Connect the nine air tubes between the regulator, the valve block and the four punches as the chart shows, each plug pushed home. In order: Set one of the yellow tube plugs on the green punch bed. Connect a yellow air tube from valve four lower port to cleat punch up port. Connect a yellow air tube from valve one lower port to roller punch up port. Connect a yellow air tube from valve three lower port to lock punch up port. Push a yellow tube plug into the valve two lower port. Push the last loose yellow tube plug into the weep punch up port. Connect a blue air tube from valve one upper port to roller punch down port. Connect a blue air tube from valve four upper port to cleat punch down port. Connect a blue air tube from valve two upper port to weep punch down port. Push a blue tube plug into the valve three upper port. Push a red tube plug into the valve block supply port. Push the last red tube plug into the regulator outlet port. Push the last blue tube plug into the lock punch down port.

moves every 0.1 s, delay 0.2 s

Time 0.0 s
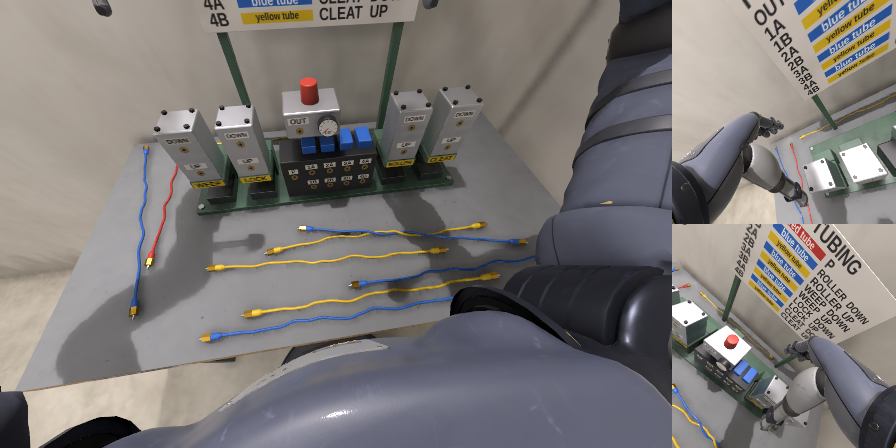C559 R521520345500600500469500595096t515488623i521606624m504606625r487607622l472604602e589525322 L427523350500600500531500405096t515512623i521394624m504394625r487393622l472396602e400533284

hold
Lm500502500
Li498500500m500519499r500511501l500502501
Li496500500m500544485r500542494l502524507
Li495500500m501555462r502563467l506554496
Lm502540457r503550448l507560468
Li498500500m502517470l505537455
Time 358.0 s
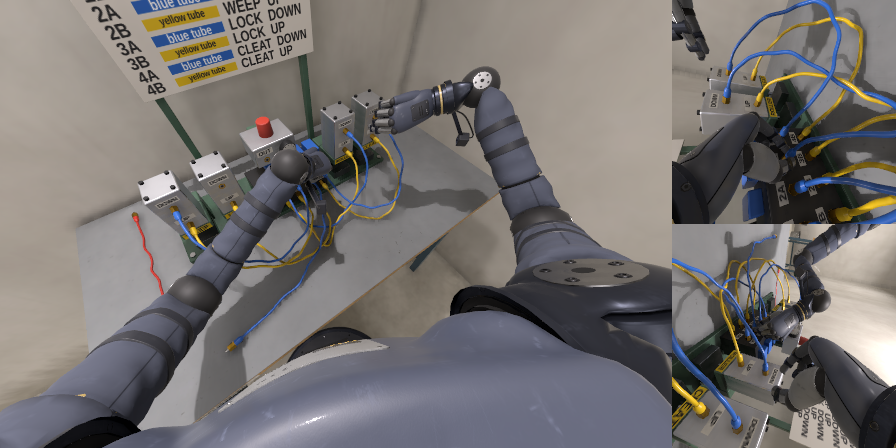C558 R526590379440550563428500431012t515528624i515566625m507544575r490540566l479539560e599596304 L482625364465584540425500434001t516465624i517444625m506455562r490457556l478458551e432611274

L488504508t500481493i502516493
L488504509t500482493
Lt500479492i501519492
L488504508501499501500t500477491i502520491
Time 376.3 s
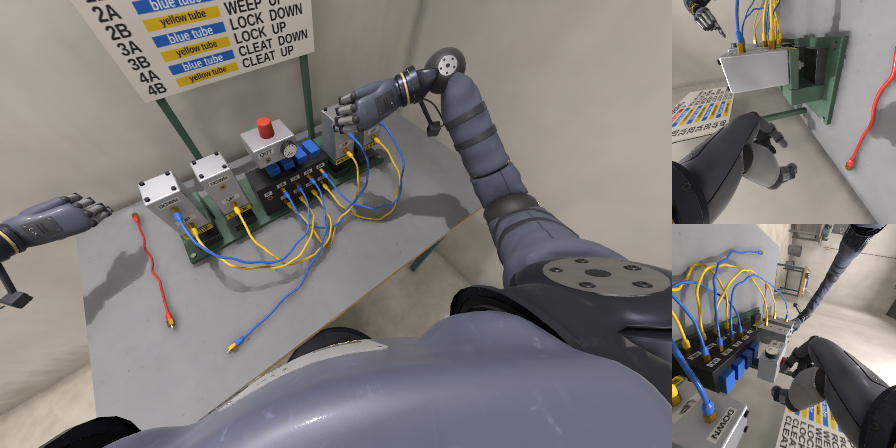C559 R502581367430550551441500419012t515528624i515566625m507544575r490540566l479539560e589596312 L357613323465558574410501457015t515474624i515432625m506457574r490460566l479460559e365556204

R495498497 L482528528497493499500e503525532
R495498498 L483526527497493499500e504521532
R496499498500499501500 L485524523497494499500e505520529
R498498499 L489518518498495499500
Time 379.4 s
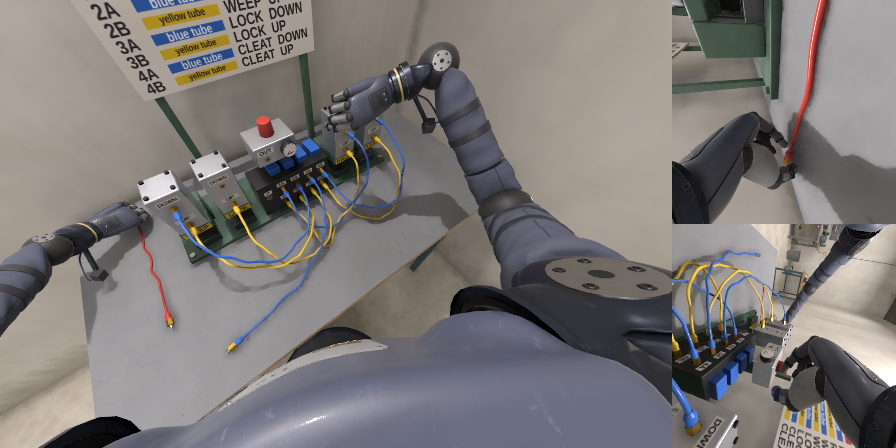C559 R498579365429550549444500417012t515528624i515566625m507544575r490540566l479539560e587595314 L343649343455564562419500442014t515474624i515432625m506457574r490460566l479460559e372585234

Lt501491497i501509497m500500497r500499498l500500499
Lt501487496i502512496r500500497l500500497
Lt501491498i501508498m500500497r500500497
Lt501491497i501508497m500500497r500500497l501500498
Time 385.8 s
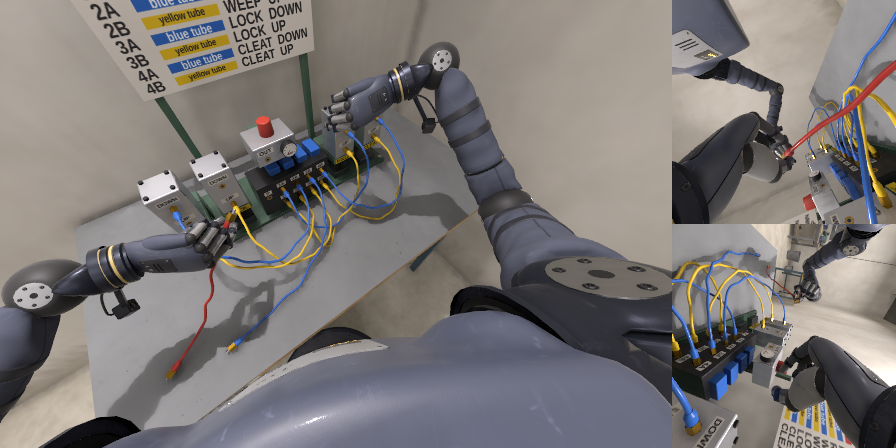C559 R498579365429550549444500417012t515528624i515566625m507544575r490540566l479539560e586595314 L449591302533526591406500534000t514462623i521441625m506455562r490457556l478458551e379596199

Li500508497
Lt503491497
Li501507498
hold
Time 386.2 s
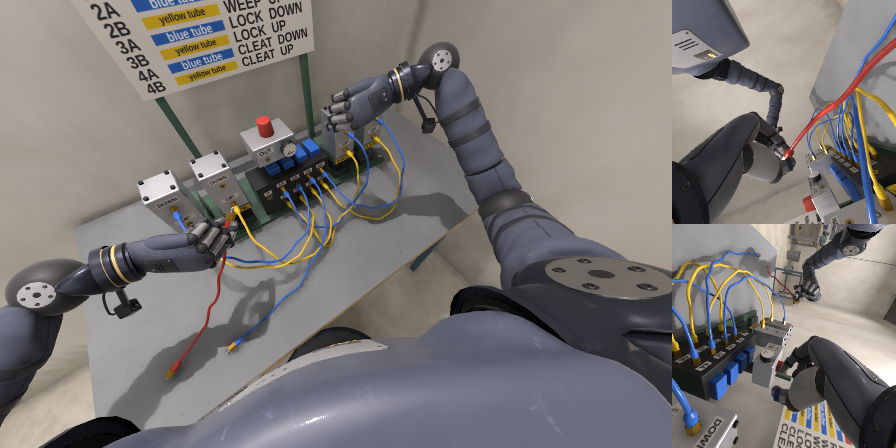C559 R498579365429550549444500417012t515528624i515566625m507544575r490540566l479539560e587595314 L449591302533526591406501534002t516465624i516442625m506455562r490457556l478458551e379596199

L501501501500499501500
L502502503499498500500
L505505505497497500500
L507507505495495500500
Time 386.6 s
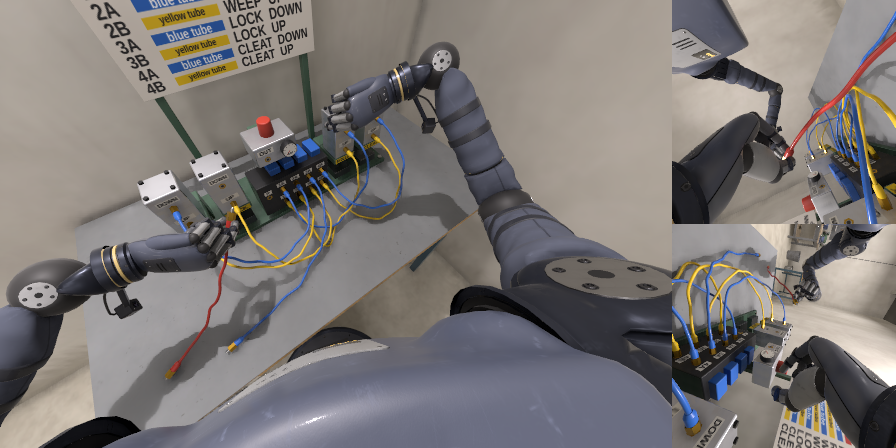C559 R498579365429550549444500417012t515528624i515566625m507544575r490540566l479539560e587595314 L449591302532526591406500533001t517464624i516441625m506455562r490457556l478458551e379596200

L509508506495494500500t500491497i501508497
L510508507495494500500
L511509507494494499500
L511509508494494499500t501489496i502510496
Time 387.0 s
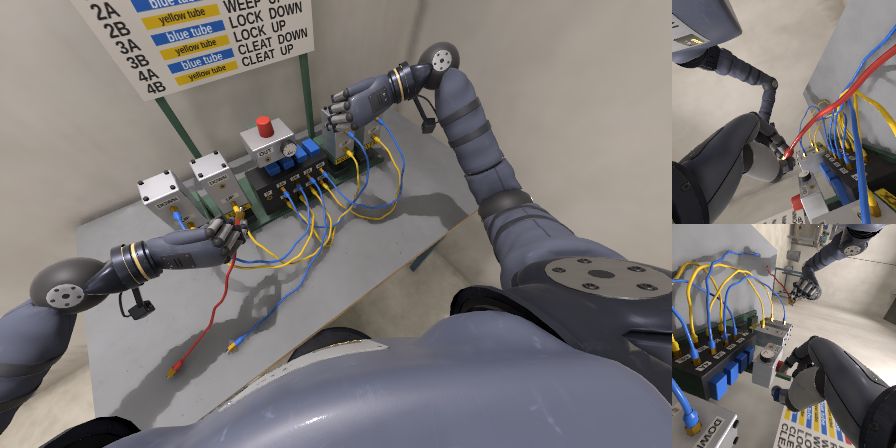C559 R498579365429550549444500417012t515528624i515566625m507544575r490540566l479539560e587595314 L452594305526532591404502527001t517464624i516441625m506455562r490457556l478458551e378596203

L511509508494494500500t500491497i501508497
L510509508495493500500t501489497i502510497
L511509508495493500500t501488496i502511496
L511509508494493500500t501490497i501509497
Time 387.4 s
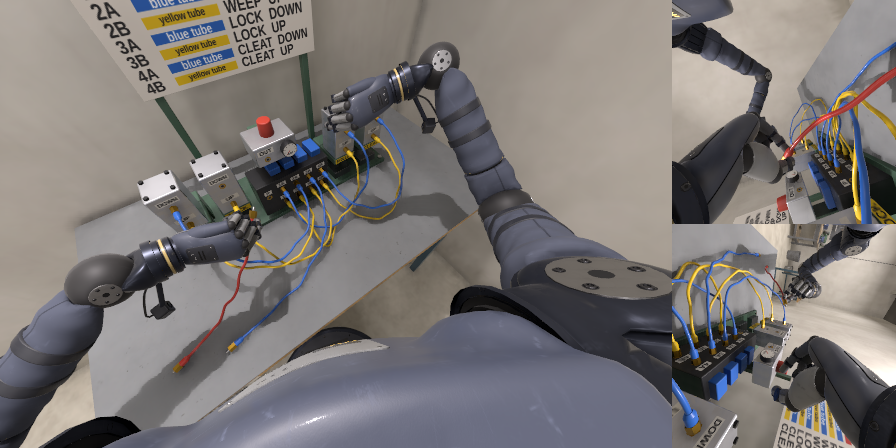C559 R498579365429550549444500417012t515528624i515566625m507544575r490540566l479539560e587595314 L457599309517540590402505517001t516464624i516441624m507455562r490457556l478458551e381601209

L511509508494493500500
L510510508494494499500t501491498i501508498
L510509507494494499500t501490497i502509497
L510509507494494500500t500492497i501508497
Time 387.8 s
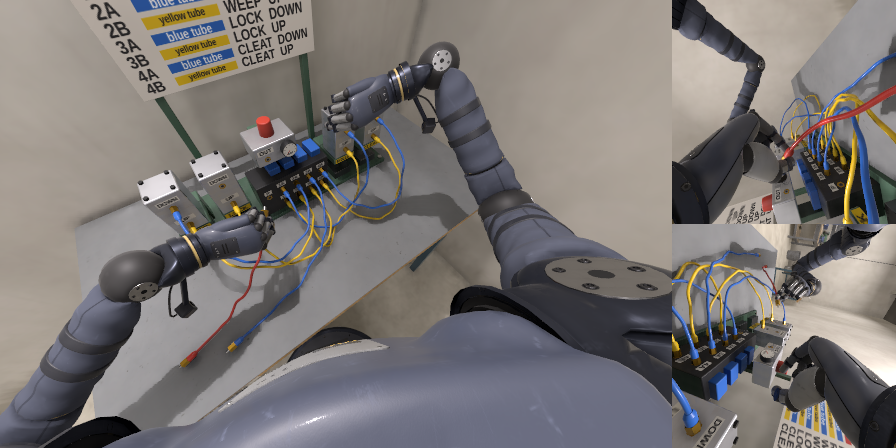C559 R498579365429550549444500417012t515528624i515566625m507544575r490540566l479539560e586595314 L461603312509547588400506507001t516464624i516441625m507455562r490457556l478458551e389610215

L510509508494493500500i501509497
L510510508494493500500i501508498
L509509508495494499500t501491497
L507508507495494499500
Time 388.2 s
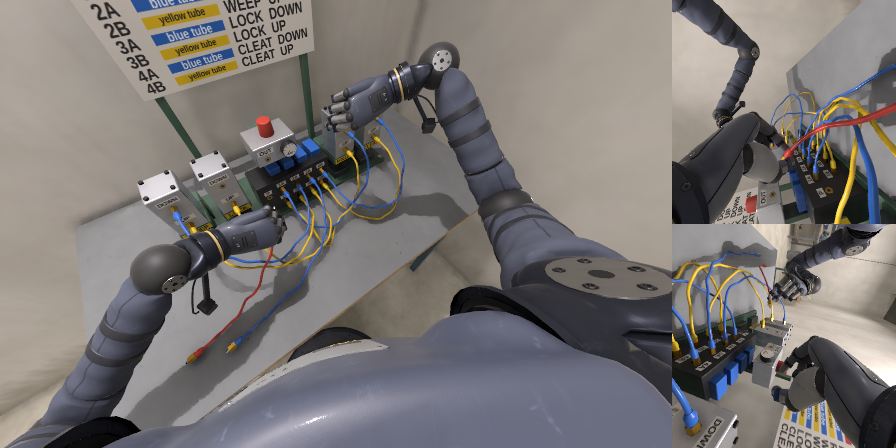C559 R498579365429550549444500417012t515528624i515566625m507544575r490540566l479539560e587595314 L465608316500556583400507495001t515464624i516441625m507455562r490457556l478458551e397618221

L505508507496493498500
L504507507496493498500
L502507507496493498500
L501507507497493497500
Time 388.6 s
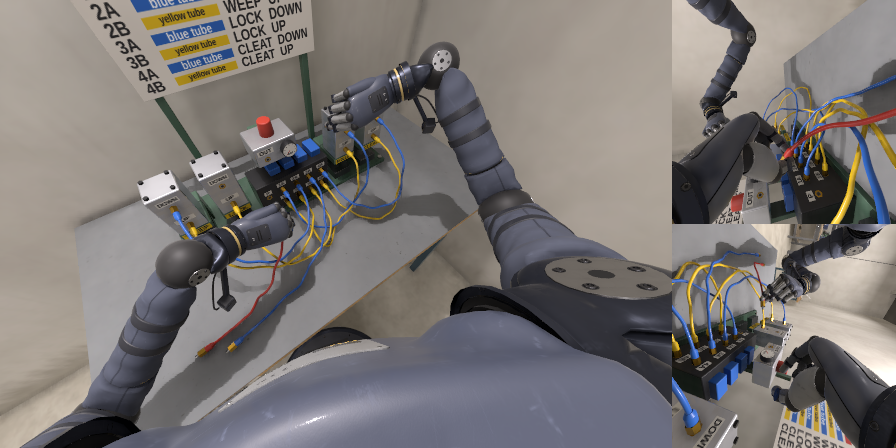C559 R498579365429550549444500417012t515528624i515566625m507544575r490540566l479539560e587595314 L468612319493561579402509485001t515464624i516441625m507455562r490457556l478458551e405622225

L500507507497492496500
L498505508498492497500
L498506508498493497500
L498507508498493496500
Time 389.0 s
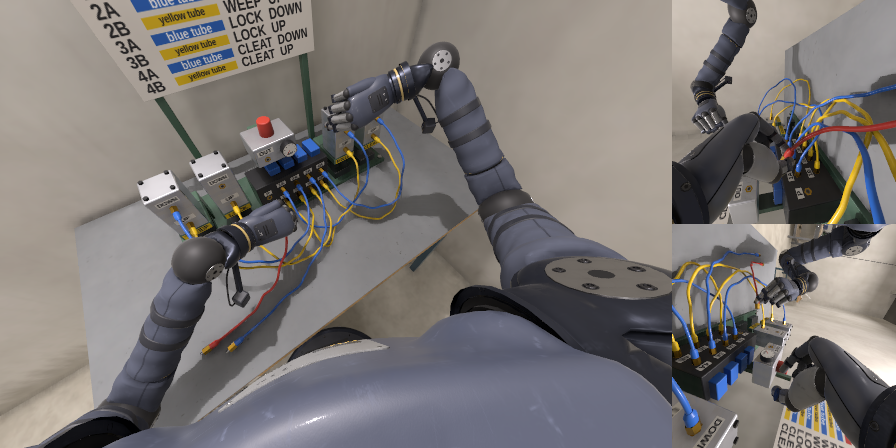C559 R498579365429550549444500417012t515528624i515566625m507544575r490540566l479539560e586595314 L468615322488566574405513473001t515464624i516441625m507455562r490457556l478458551e412626226

L498507508497492496500
L499507508497492497500e518506499
L499507508498493497500e518505499
L498507508498493496500
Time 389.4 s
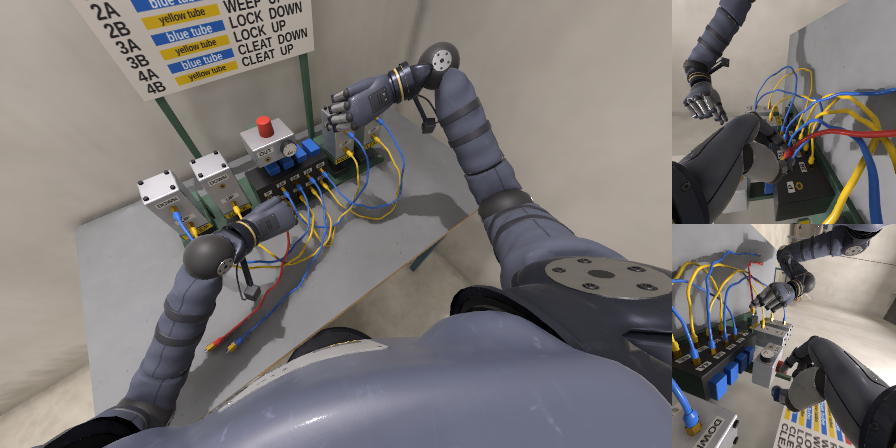C559 R498579365429550549444500417012t515528624i515566625m507544575r490540566l479539560e587595314 L467619326483569570409516462001t515464624i516441625m507455562r490457556l478458551e418628226

L497506508498493496500
L496507509498493497500
L495507511498493497500
L494509513499494497500
